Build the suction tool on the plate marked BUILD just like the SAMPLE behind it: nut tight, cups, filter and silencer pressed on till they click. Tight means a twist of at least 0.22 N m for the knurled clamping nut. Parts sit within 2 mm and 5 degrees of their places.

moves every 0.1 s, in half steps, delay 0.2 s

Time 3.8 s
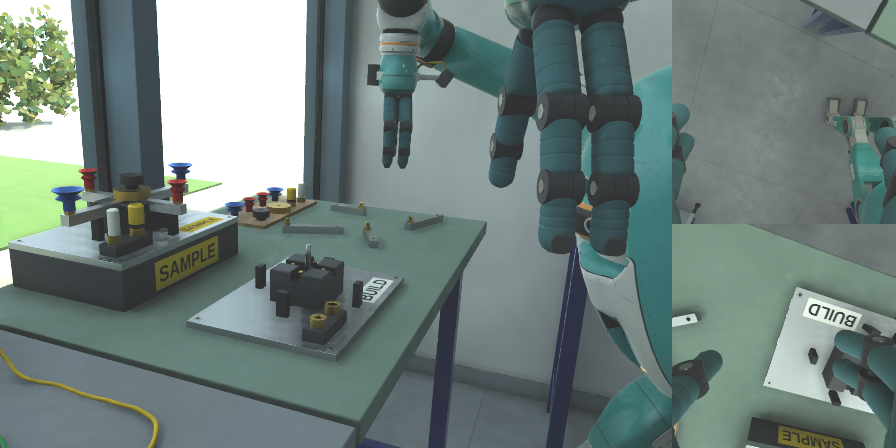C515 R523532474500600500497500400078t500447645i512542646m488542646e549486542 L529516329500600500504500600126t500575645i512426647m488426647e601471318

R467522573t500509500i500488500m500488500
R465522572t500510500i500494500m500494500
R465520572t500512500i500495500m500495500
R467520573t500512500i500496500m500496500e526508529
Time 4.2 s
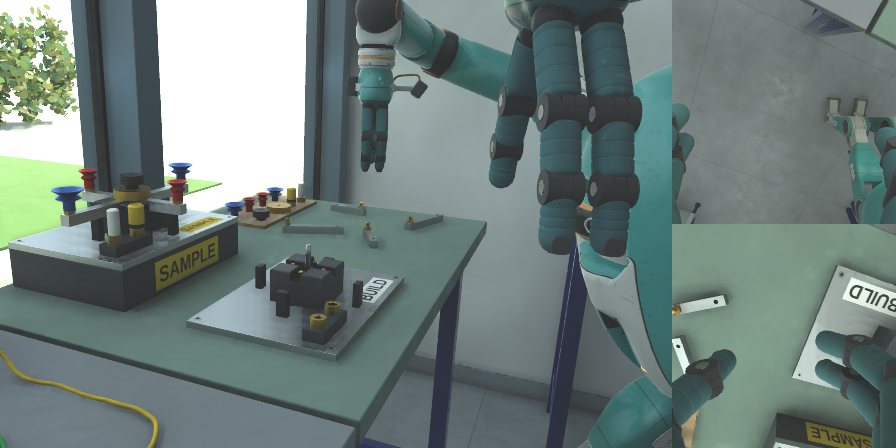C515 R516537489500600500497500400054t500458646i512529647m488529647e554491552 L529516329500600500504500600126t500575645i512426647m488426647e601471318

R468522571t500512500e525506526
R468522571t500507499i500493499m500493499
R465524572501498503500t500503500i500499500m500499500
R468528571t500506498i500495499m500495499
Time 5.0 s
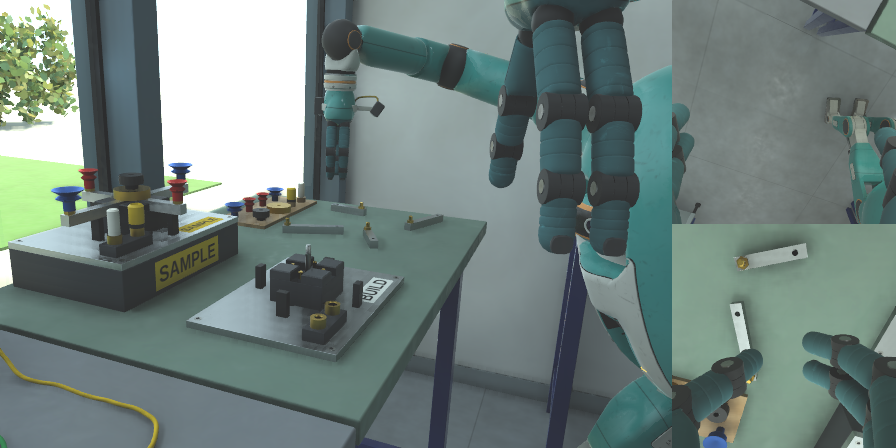C515 R502548520500600500498500400028t500476645i512522646m488522646e563497563 L529516329500600500504500600126t500575645i512426647m488426647e601471318

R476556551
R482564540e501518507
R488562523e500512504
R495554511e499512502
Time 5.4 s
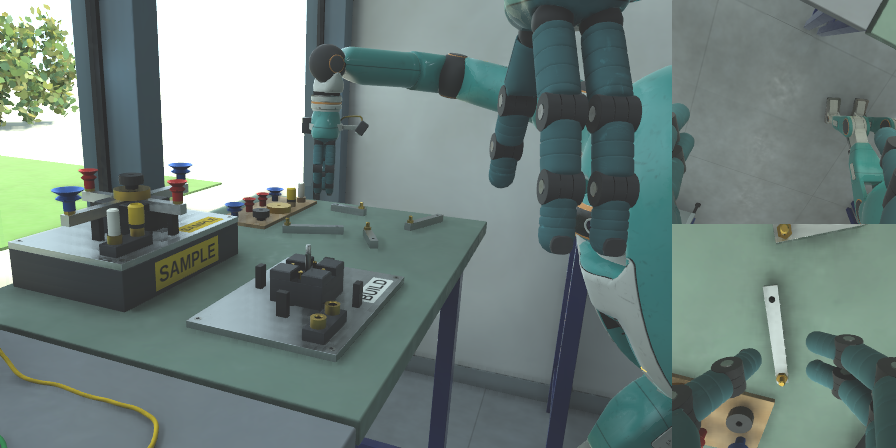C515 R497557531500600500498500400031t500475645i512524646m488524646e565502565 L529516329500600500504500600126t500575645i512426647m488426647e601471318

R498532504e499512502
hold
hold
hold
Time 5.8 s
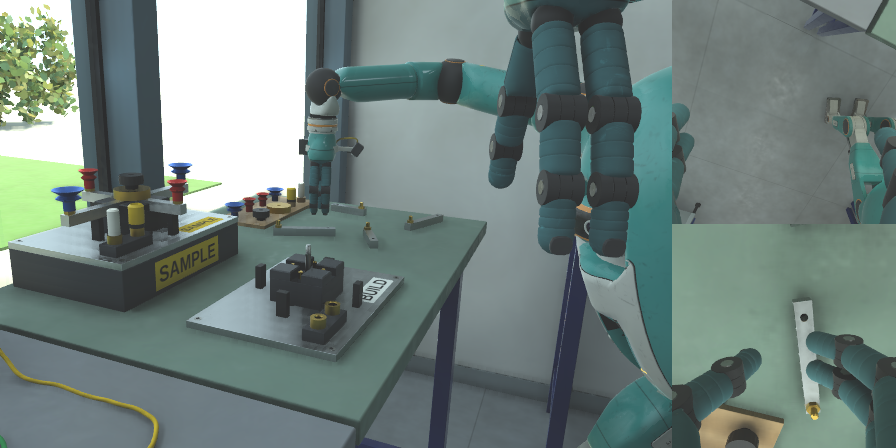C515 R496568535500600500498500400032t500475645i512524646m488524646e564504565 L529516329500600500504500600126t500575645i512426647m488426647e601471318

hold
R509484491
R520468479
R537460463
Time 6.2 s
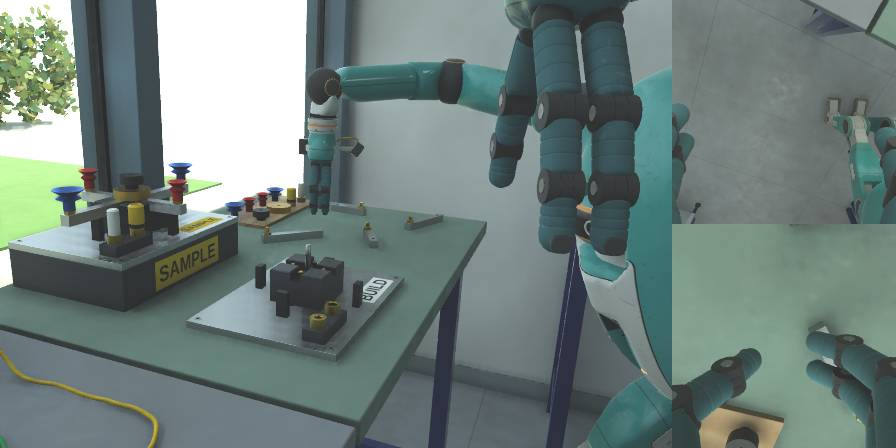C515 R496568535500600500498500400032t500475645i512524646m488524646e564504565 L529516329500600500504500600126t500575645i512426647m488426647e601471318

R551464448
R557472441
R557482441
R543500455
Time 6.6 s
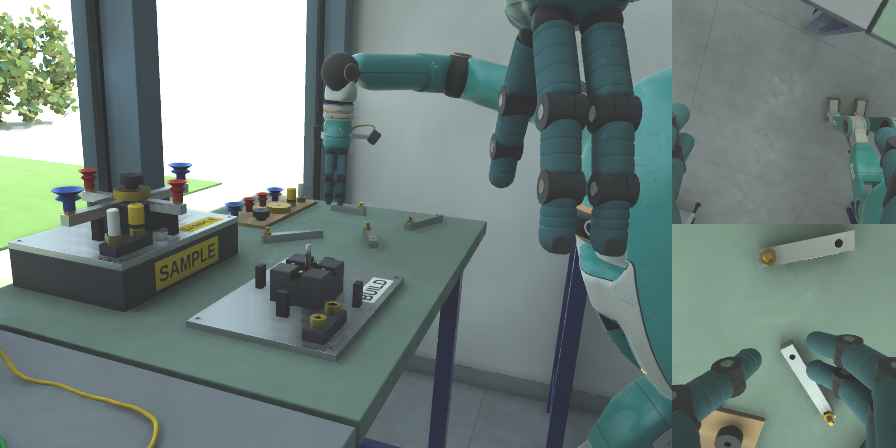C515 R505560525499600500498500400032t500475645i512524646m488524646e567501567 L529516329500600500504500600126t500575645i512426647m488426647e601471318

R529514470
R514514485
hold
hold
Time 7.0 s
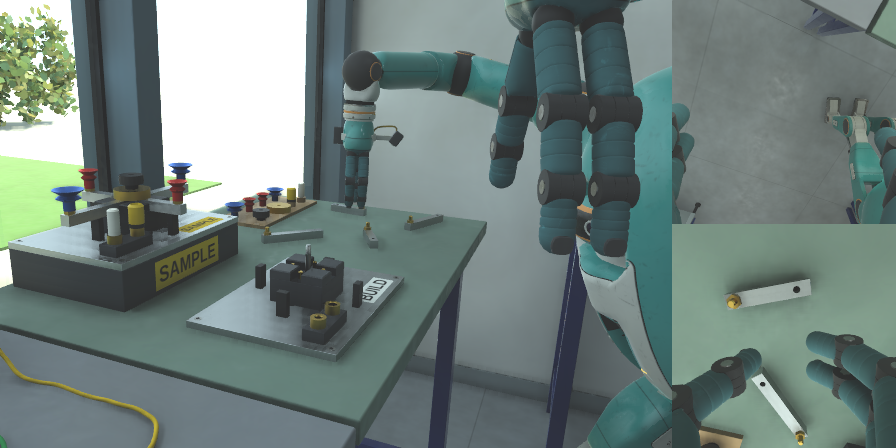C515 R513560517500600500498500400032t500475645i512524646m488524646e569500567 L529516329500600500504500600126t500575645i512426647m488426647e601471318

hold
R481490502500490500500
R457482505500480500500
R429492511500470500500e459500470
R410510514500462500500
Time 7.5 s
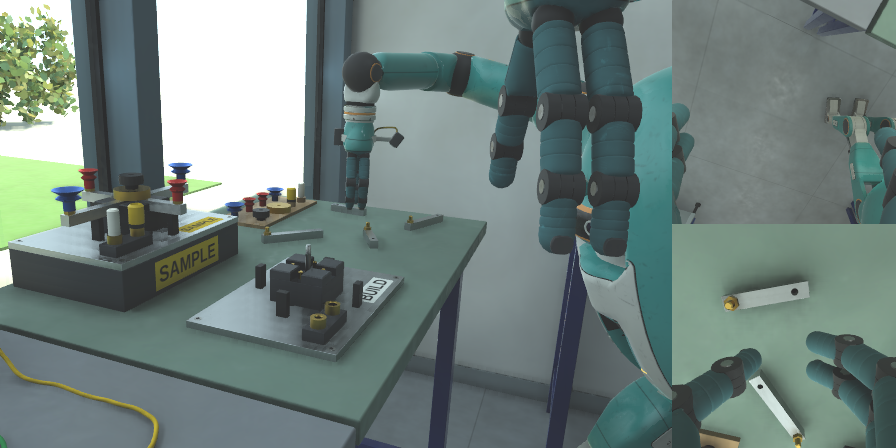C515 R512560517500600500501500400032t500475645i512524646m488524646e568500567 L529516329500600500504500600126t500575645i512426647m488426647e601471318

R402526515500458500500
R410538514500458500500
R436542510501468503500
R463542506501478503500
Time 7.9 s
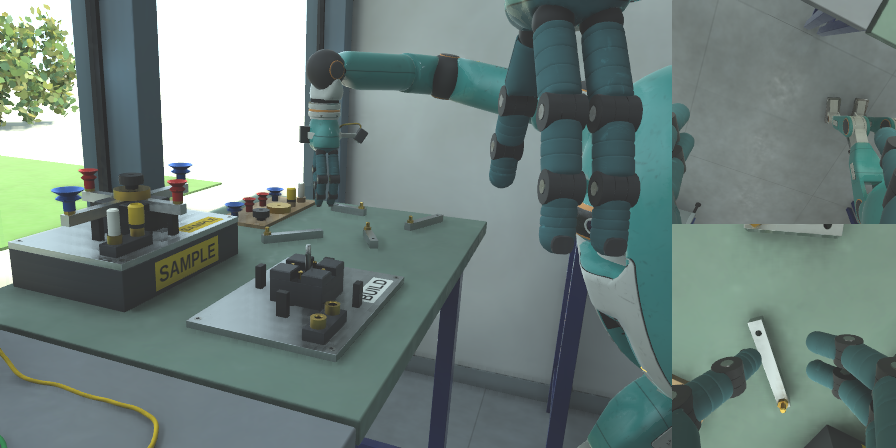C515 R494561519501600499527499404032t500475645i512524646m488524646e558503559 L529516329501600500504500600126t500575645i512426647m488426647e601471318

R485528503501488503500
hold
hold
hold
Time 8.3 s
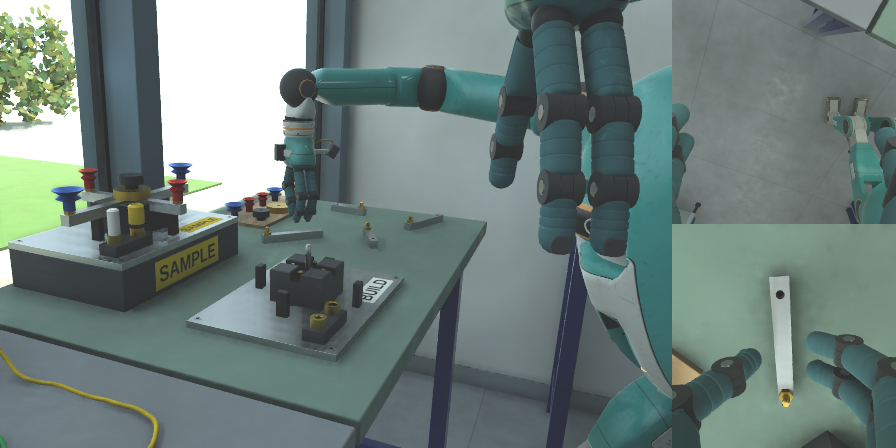C515 R485569521501600500543499410032t500475645i512524646m488524646e552508554 L529516329500600500504500600126t500575645i512426647m488426647e601471318

R499522502t500502500i500499500m500499500
R499544502500502500500t500508498i500494499m500494499
R499550502t500503499i500499500m500499500
R500538500t500509497i500493498m500493498
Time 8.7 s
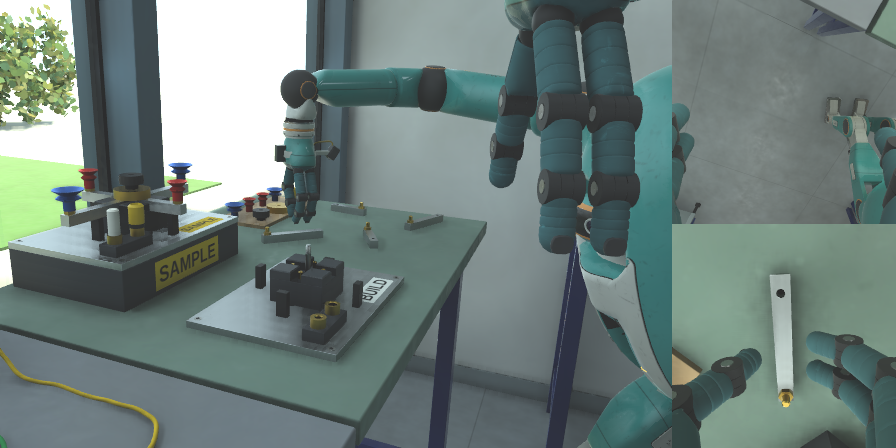C515 R485570521500600500544500410031t500475645i512524646m488524646e552509555 L529516329500600500504500600126t500575645i512426647m488426647e601471318

R500522500t500497501i500501501m500501501
hold
Rt500495502
Rt500502501i500497501m500497501
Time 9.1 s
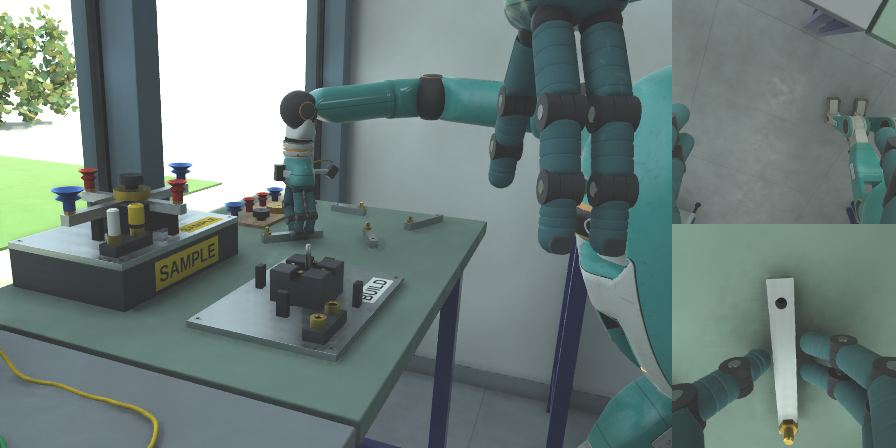C515 R484579521500600500543500410019t500482643i512519645m488519645e552513554 L529516329500600500504500600126t500575645i512426647m488426647e601471318

Ri500495500m500495500
Rt500505500
Rt500505500i500494500m500494500
Rt500505500i500495500m500495500
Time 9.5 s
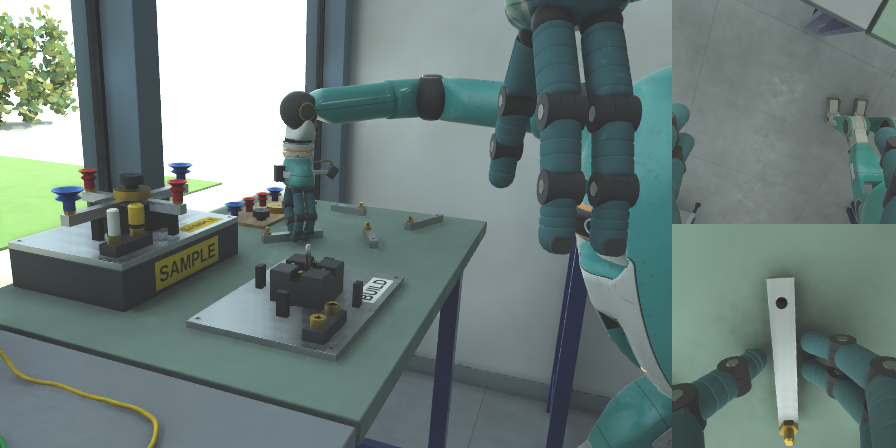C515 R484579521500600500543500410022t500480645i512519647m488519647e552513554 L529516329500600500504500600126t500575645i512426647m488426647e601471318

Rt500505500i500495500m500495500
Rt500501499i500498499m500499499
Rt500513495i500490496m500490496
Rt500524487i500481491m500481491
Rt500532481i500475487m500475487
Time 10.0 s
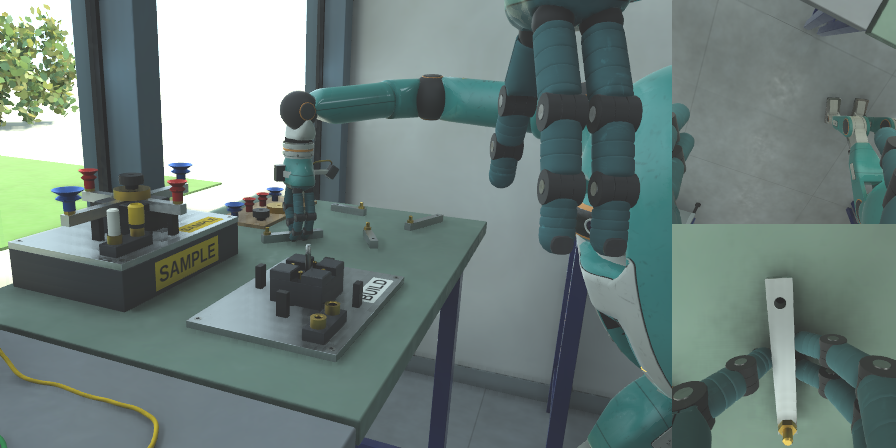C515 R484579521500600500543500410013t500484646i512514647m488514647e552513554 L529516329500600500504500600126t500575645i512426647m488426647e601471318

R500498500
R500490500i500474487m500474487
R500478500
R501466498e499476497
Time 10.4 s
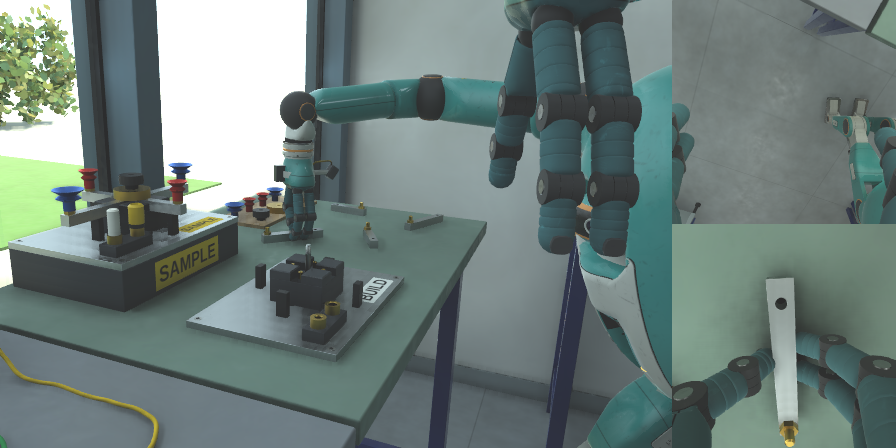C515 R484579521500600500543500410010t500487644i512513646m488513646e552513554 L529516329500600500504500600126t500575645i512426647m488426647e601471318

R501460498e499474497
R500472500e502488501
hold
hold
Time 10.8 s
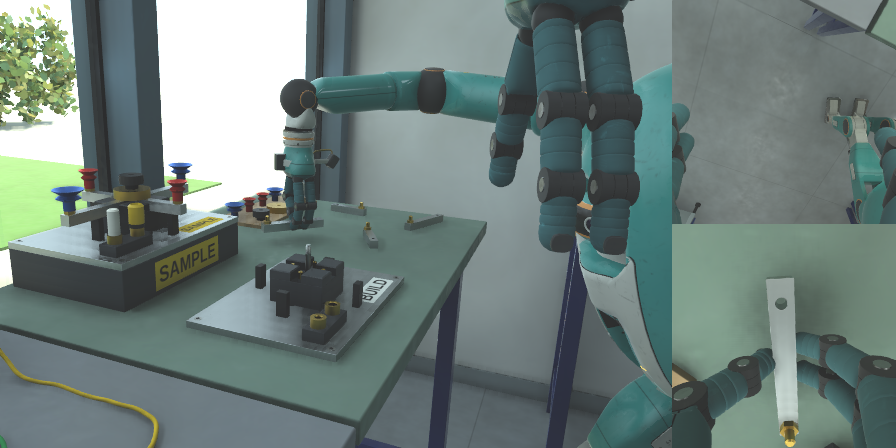C515 R484573521500600500543500410009t500487644i512513646m488513646e552509554 L529515329500600500504500600126t500575645i512426647m488426647e601471318

hold
R504484484500518500500
R507468468500540500500
R512460450498556499500
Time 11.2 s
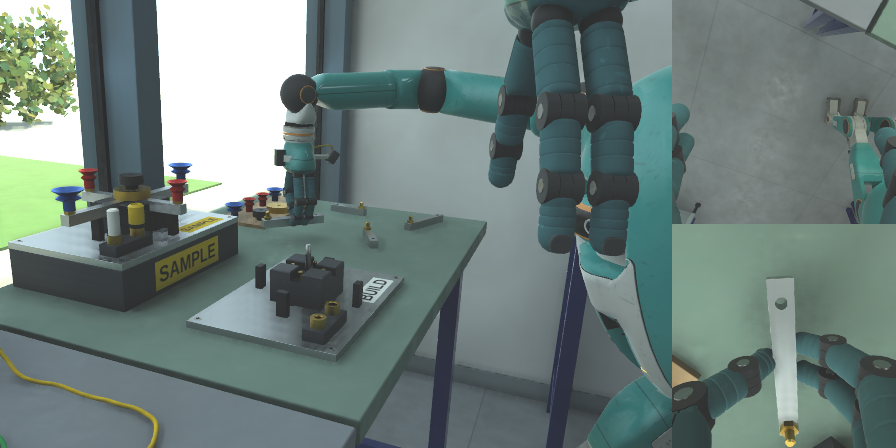C515 R484571521500600500543500410009t500487644i512513646m488513646e552509555 L529516329500600500504500600126t500575645i512426647m488426647e601471318

R516466438498566499500
R516470434498572499500e486480479
R515474436498574499500e488482480
R515476436498574499500e485482477
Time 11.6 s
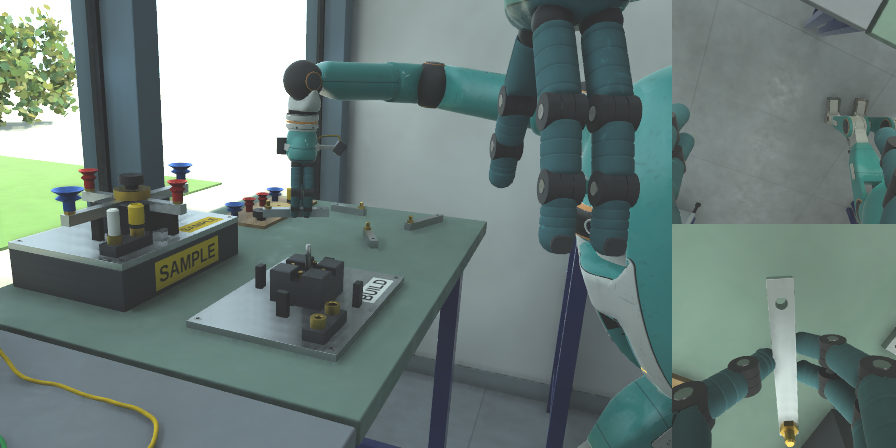C515 R486565514500600499513499401009t500487644i512513646m488513646e551506552 L529516329500600500504500600126t500575645i512426647m488426647e601471318

R517480437498574499500
R515478440498574499500
R515480440498574499500
R515478440497574501500
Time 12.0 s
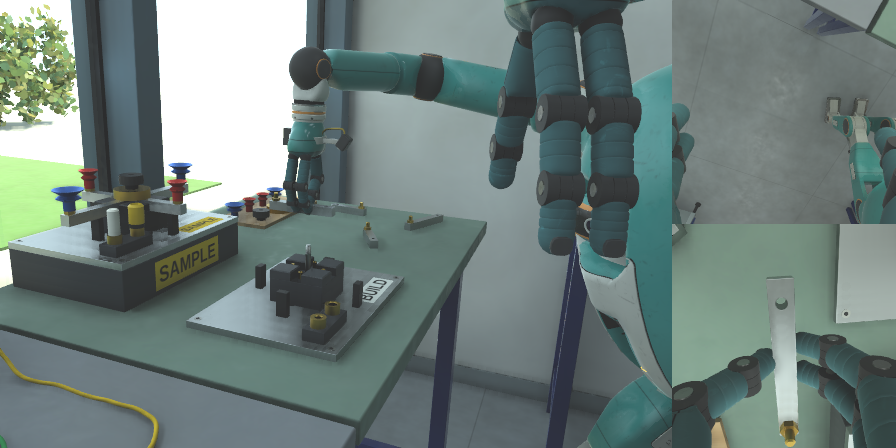C515 R490559498499600499453499411009t500487644i512513646m488513646e548502548 L529516329501600500504500600126t500575645i512426647m488426647e601471318

R516480438497574501500e484482469
R516480438499574502500e485480468
R514480438500572500500e483480462
R516480434498574499500e482480457
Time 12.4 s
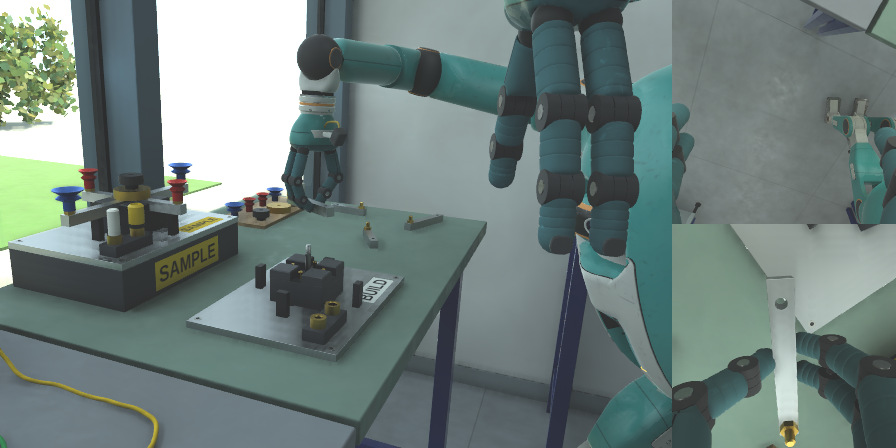C515 R493555485498600499414497449009t500487644i512513646m488513646e545499542 L529516329500600500504500600126t500575645i512426647m488426647e601471318

R517480432499574502500
R518484430499572502500
R518492430500568500500
R511510447500552500500
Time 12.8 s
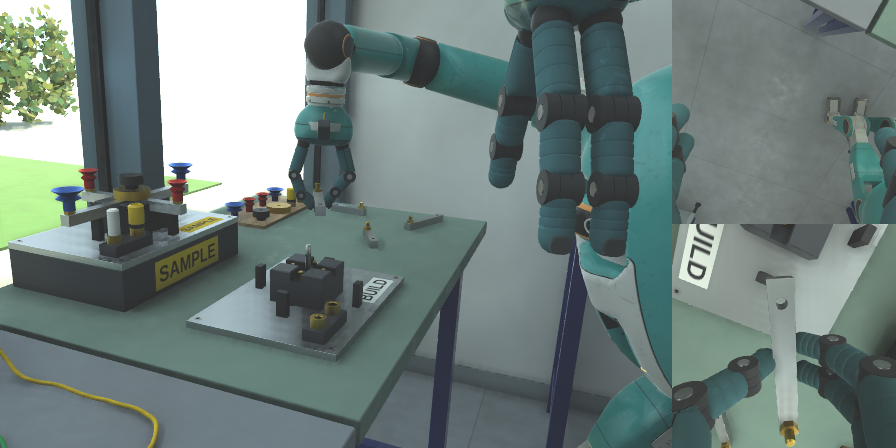C515 R497550471496600500400496500009t500487644i512513646m488513646e541495533 L529516329500600500504500600126t500575645i512426647m488426647e601471318

R506526471500532500500
R503522490500516500500
R501508498
hold
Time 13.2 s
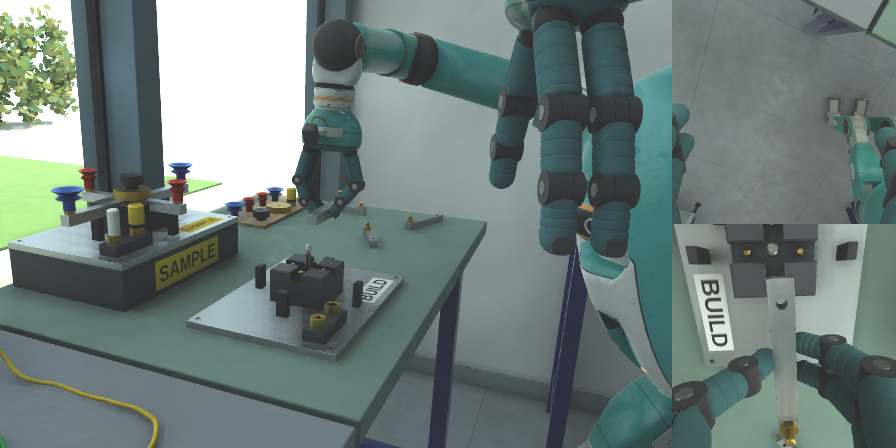C515 R499552460496600502408496538009t500487644i512513646m488513646e538495525 L529516329500600500504500600126t500575645i512426647m488426647e601471318

hold
R502518492500498500500t500529483
R502536487
R503542490500498500500e496514495
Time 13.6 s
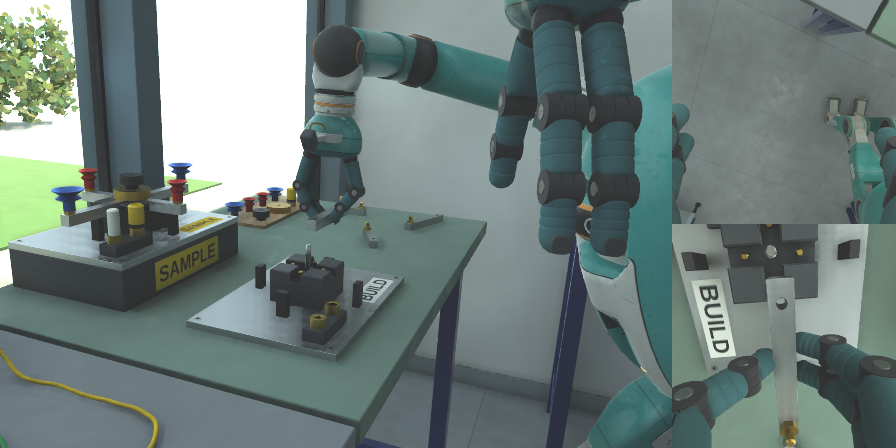C515 R499553459496600502408496540009t500487644i512513646m488513646e538495525 L529516329500600500504500600126t500575645i512426647m488426647e601471318

R500536496
R500522500500498500500
hold
hold
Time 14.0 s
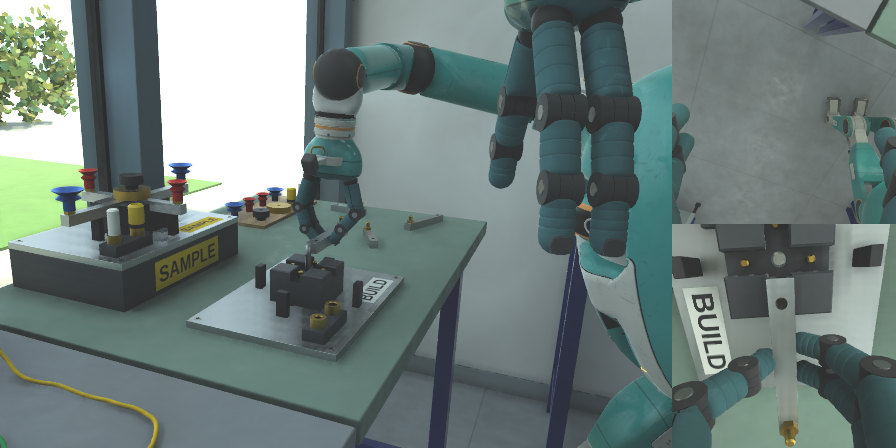C515 R500562457496600502408496539009t500487644i512513646m488513646e536498523 L529516329500600500504500600126t500575645i512426647m488426647e601471318

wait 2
R500502500
R500506500
R500510500
R500510500
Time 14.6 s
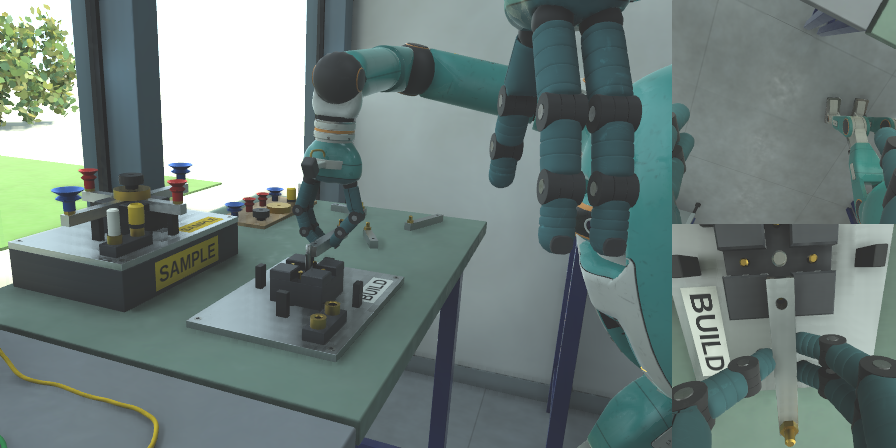C515 R500562458496600502408496538009t500487644i512513646m488513646e536499523 L529516329500600500504500600126t500575645i512426647m488426647e601471318

R500510500
R500510500
R500512500
R500512500
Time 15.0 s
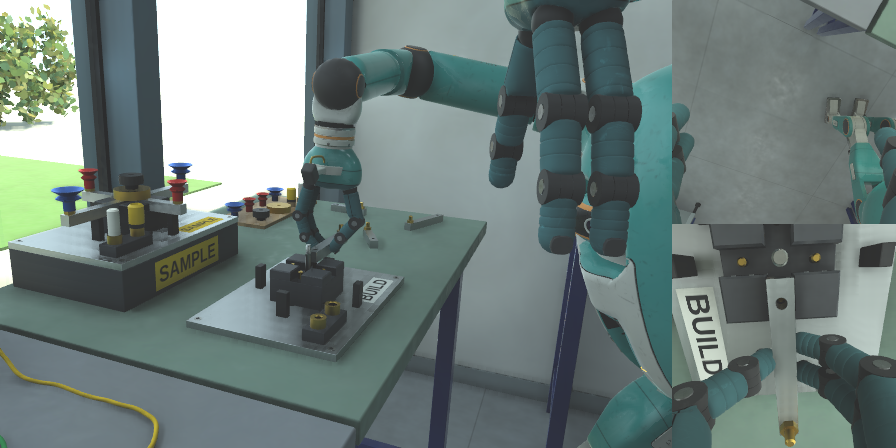C515 R500564458496600502408496538009t500487644i512513646m488513646e536500523 L529516329500600500504500600126t500575645i512426647m488426647e601471318

R500512500
R500510500
hold
hold
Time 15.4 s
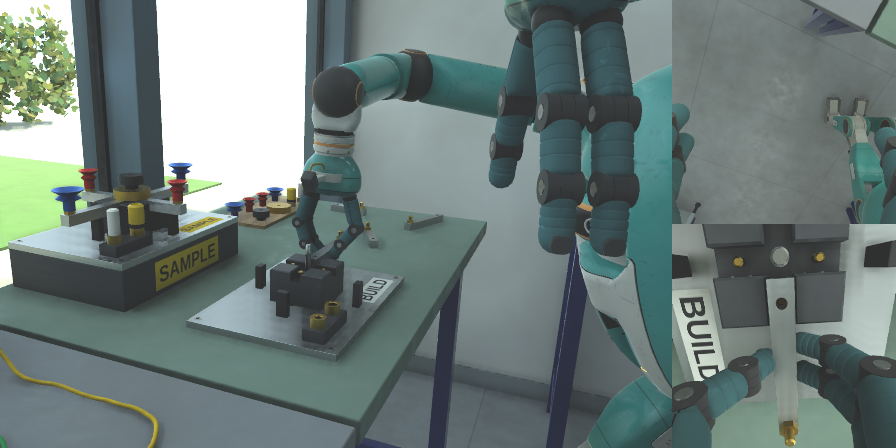C515 R500567458496600502408496538009t500487644i512513646m488513646e536502523 L529516329500600500504500600126t500575645i512426647m488426647e601471318

R500502500t500522489i500480491m500480491
Rt500508497i500493498m500493498
Rt500499500i500501500m500501500
Rt500498500i500502500m500502500
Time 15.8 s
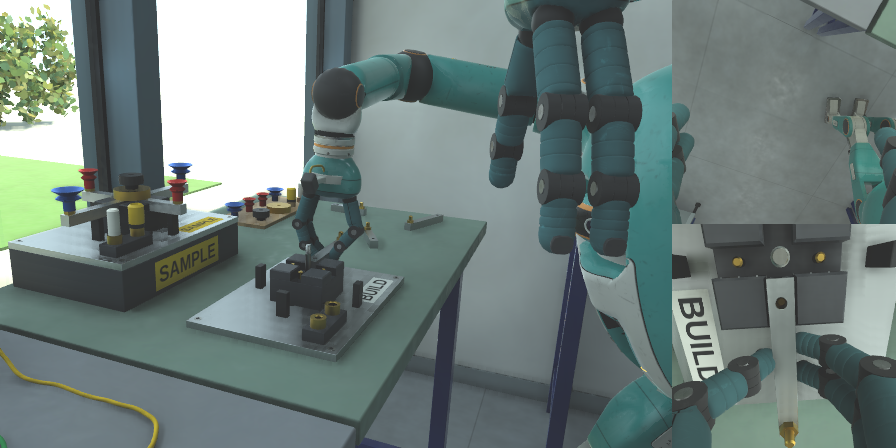C515 R500568457496600502408496538010t500487644i512513646m488513646e536502523 L529516329500600500504500600126t500575645i512426647m488426647e601471318

Rt500497500i500503500m500503500
hold
hold
Ri500502500m500502500
R500496500t500496500i500504500m500504500
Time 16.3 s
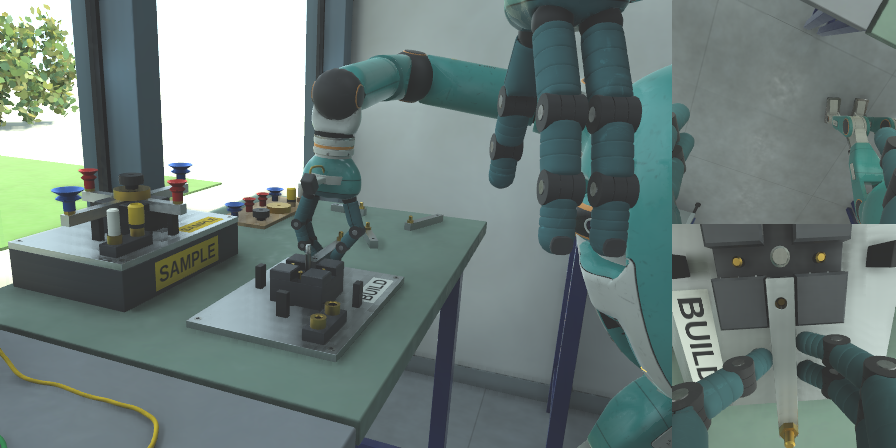C515 R500568458496600502408496538017t500483645i512517647m488517647e536502523 L529516329500600500504500600126t500575645i512426647m488426647e601471318

R502476501500502500500t500495501i500504500m500504500
R504456506i500504500m500504500
R516452531500504500500t500495500i500504500m500504500
R531458558500506500500e528468559
R545472584498508499500t500497500
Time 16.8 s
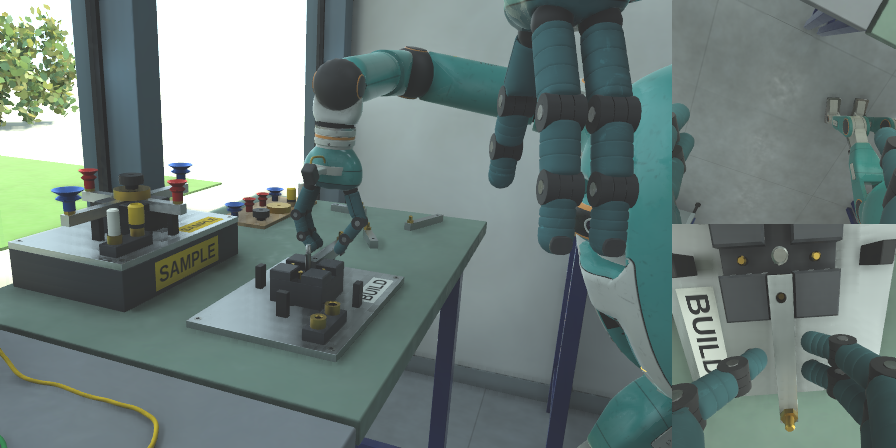C515 R500563458496600502408496539025t500479646i512521647m488521647e536500524 L529516329500600500504500600126t500575645i512426647m488426647e601471318

R553488599499510497500
R558502606499510497500i500501500m500501500
R558504606501512498500
R558506606501512498500
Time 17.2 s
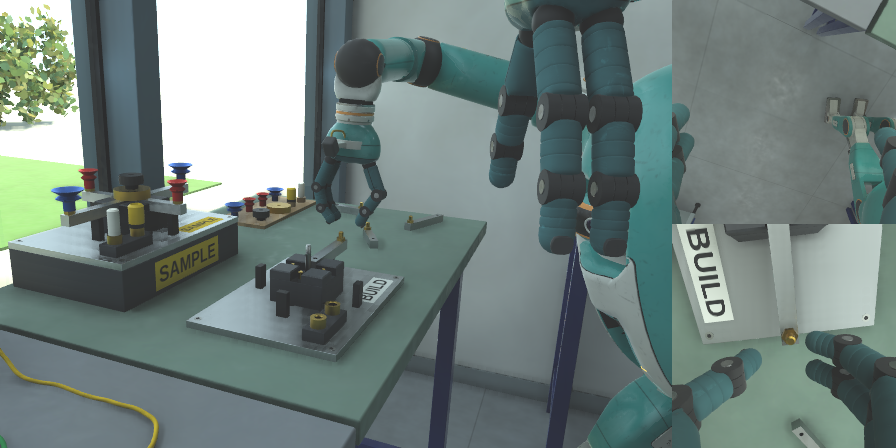C515 R507557472496600501410496543031t500475645i512523647m488523647e545495541 L529516329500600500504500600126t500575645i512426647m488426647e601471318

R558506606501512498500e588492583
R556506605499512497500e596492576
R556506605499512497500e604492569
R557506608499512497500
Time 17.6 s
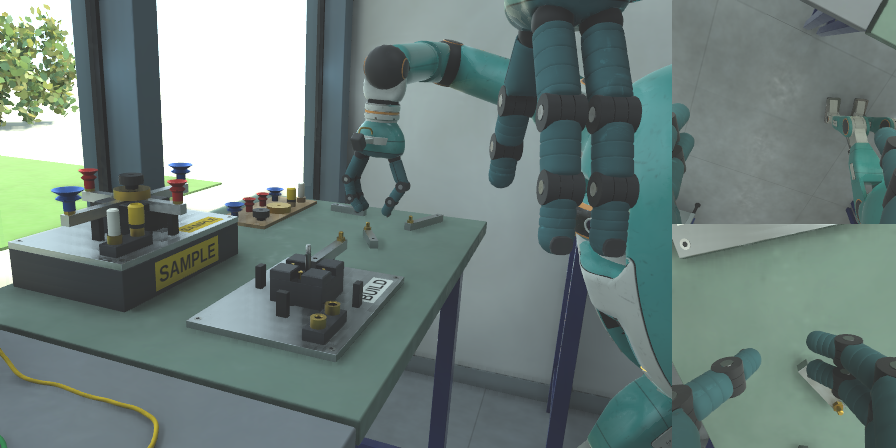C515 R521558497497600501415497552032t500475646i512524647m488524647e562495561 L529516329500600500504499600126t500575645i512426647m488426647e601471318

R558506606501512498500
R558506606501512498500
R556506605499512497500
R556508605499512497500
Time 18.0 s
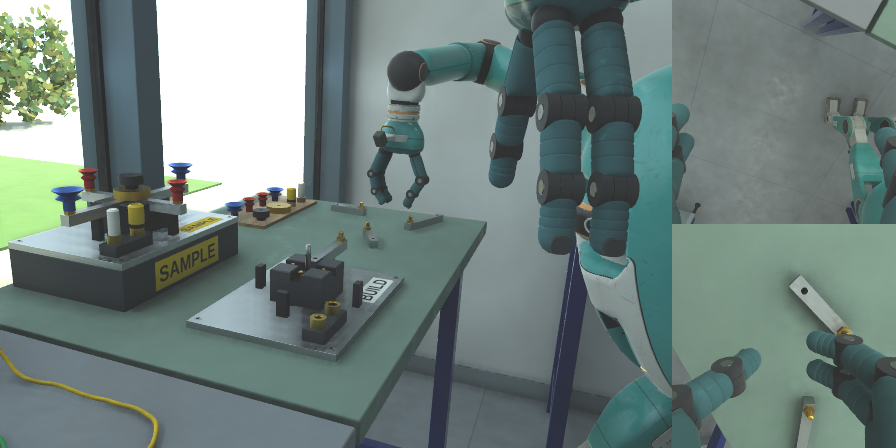C515 R534559520498600500420498560032t500475646i512524647m488524647e586494575 L529516329500600500504500600126t500575645i512426647m488426647e601471318

R555510602501510498500
R549516593501508498500
R541522577501508498500
R526532549e539502498
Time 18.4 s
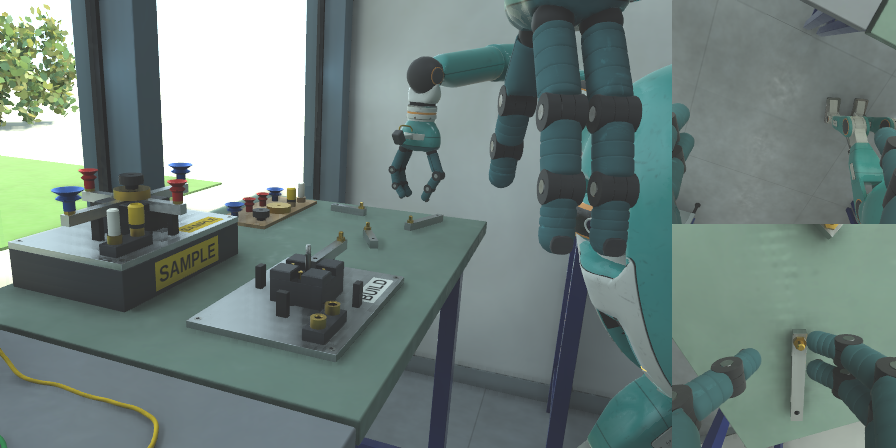C515 R546561543499600500425500566032t500475646i512524647m488524647e612492579 L529516329500600500504500600126t500575645i512426647m488426647e601471318

R513536527500504500500
R504524509500502500500
hold
hold
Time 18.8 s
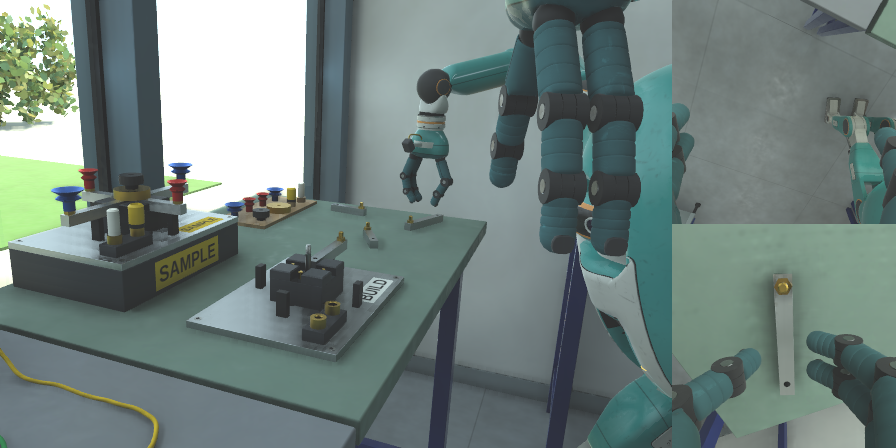C515 R552567554500600499428500569032t500475646i512524647m488524647e622492578 L529516329500600500504500600126t500575645i512426647m488426647e601471318

hold
R498524499t500502499i500498499m500498499
R497546496t500507498i500494498m500494498
R497548496t500503499i500497499m500498499
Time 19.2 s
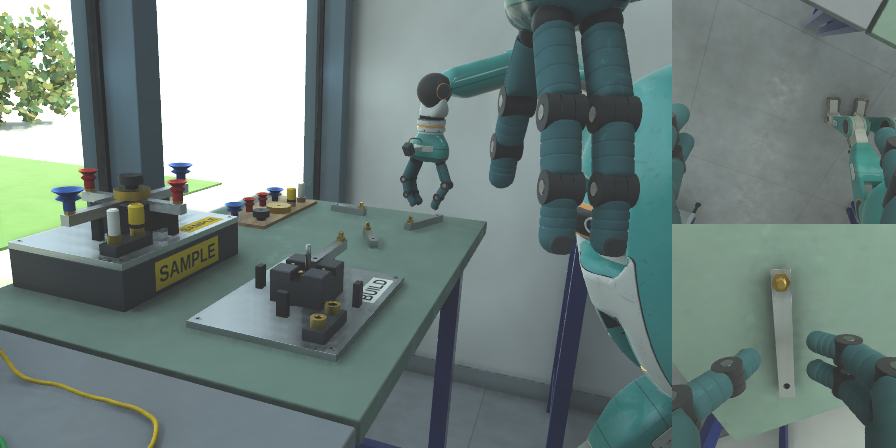C515 R553569555500600500428500569032t500475646i512524647m488524647e622492578 L529516329500600500504500600126t500575645i512426647m488426647e601471318

R498538499t500508498i500494499m500494499
R500522500t500498501i500502501m500502501
Rt500503500i500498500m500498500
Rt500496502i500503501m500502501
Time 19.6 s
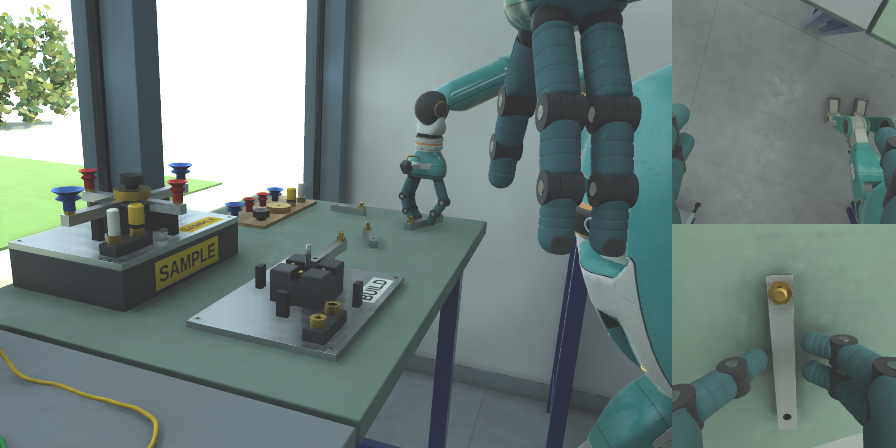C515 R552578554500600500428500569021t500481644i512519645m488519645e618492578 L529516329500600500504500600126t500575645i512426647m488426647e601471318

Rt500502501i500497501m500498501
Rt500503501i500497501m500497501
Ri500496500m500496500
Rt500505500i500494500m500495500
Rt500505500i500494500m500495500
